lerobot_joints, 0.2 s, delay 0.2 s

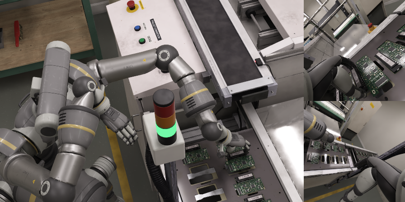R joints 141 15 -64 117 -91 116 -82, 487 34 1197, 0 0 -100, 100 0 0, 81, tips 13 -10 103, 18 89 104, 3 89 105, -11 90 102, -24 88 86. L joints -45 141 47 83 68 -61 100, 774 318 883, 0 0 -100, -70 -71 0, 61, tips 13 -2 105, 20 -75 105, 5 -75 105, -9 -36 47, -18 -35 43. Torso joints 154. Camera 1089 -614 2405, -37 51 -77, 86 51 -8
{"right_j1.pos": 141.2, "right_j2.pos": 15.4, "right_j3.pos": -63.7, "right_j4.pos": 116.5, "right_j5.pos": -91.3, "right_j6.pos": 115.7, "right_j7.pos": -82.1, "right_grip.pos": 100, "right_thumb_x.pos": 12.5, "right_thumb_y.pos": -10.3, "right_thumb_z.pos": 103.3, "right_index_x.pos": 17.8, "right_index_y.pos": 89.0, "right_index_z.pos": 104.3, "right_middle_x.pos": 3.3, "right_middle_y.pos": 89.5, "right_middle_z.pos": 105.3, "right_ring_x.pos": -10.6, "right_ring_y.pos": 89.9, "right_ring_z.pos": 102.2, "right_little_x.pos": -23.7, "right_little_y.pos": 87.8, "right_little_z.pos": 85.8, "left_j1.pos": -44.6, "left_j2.pos": 141.4, "left_j3.pos": 46.8, "left_j4.pos": 82.6, "left_j5.pos": 68.2, "left_j6.pos": -61.3, "left_j7.pos": 99.5, "left_grip.pos": 75, "left_thumb_x.pos": 13.0, "left_thumb_y.pos": -1.8, "left_thumb_z.pos": 104.8, "left_index_x.pos": 19.8, "left_index_y.pos": -74.9, "left_index_z.pos": 105.4, "left_middle_x.pos": 5.3, "left_middle_y.pos": -75.5, "left_middle_z.pos": 105.2, "left_ring_x.pos": -8.9, "left_ring_y.pos": -35.8, "left_ring_z.pos": 46.9, "left_little_x.pos": -18.4, "left_little_y.pos": -34.8, "left_little_z.pos": 42.6, "t1.pos": 153.9}

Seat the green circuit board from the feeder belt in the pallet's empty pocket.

{"right_j1.pos": 141.1, "right_j2.pos": 15.4, "right_j3.pos": -63.8, "right_j4.pos": 116.5, "right_j5.pos": -91.4, "right_j6.pos": 115.7, "right_j7.pos": -82.1, "right_grip.pos": 100, "right_thumb_x.pos": 12.5, "right_thumb_y.pos": -10.3, "right_thumb_z.pos": 103.3, "right_index_x.pos": 17.8, "right_index_y.pos": 89.0, "right_index_z.pos": 104.3, "right_middle_x.pos": 3.3, "right_middle_y.pos": 89.5, "right_middle_z.pos": 105.3, "right_ring_x.pos": -10.6, "right_ring_y.pos": 89.9, "right_ring_z.pos": 102.2, "right_little_x.pos": -23.7, "right_little_y.pos": 87.8, "right_little_z.pos": 85.8, "left_j1.pos": -45.5, "left_j2.pos": 141.5, "left_j3.pos": 46.5, "left_j4.pos": 82.4, "left_j5.pos": 67.4, "left_j6.pos": -60.4, "left_j7.pos": 100.4, "left_grip.pos": 57, "left_thumb_x.pos": 14.5, "left_thumb_y.pos": -23.9, "left_thumb_z.pos": 103.7, "left_index_x.pos": 18.7, "left_index_y.pos": -63.8, "left_index_z.pos": 105.3, "left_middle_x.pos": 5.2, "left_middle_y.pos": -64.8, "left_middle_z.pos": 104.1, "left_ring_x.pos": -9.1, "left_ring_y.pos": -36.0, "left_ring_z.pos": 46.7, "left_little_x.pos": -18.0, "left_little_y.pos": -34.8, "left_little_z.pos": 42.6, "t1.pos": 154.1}
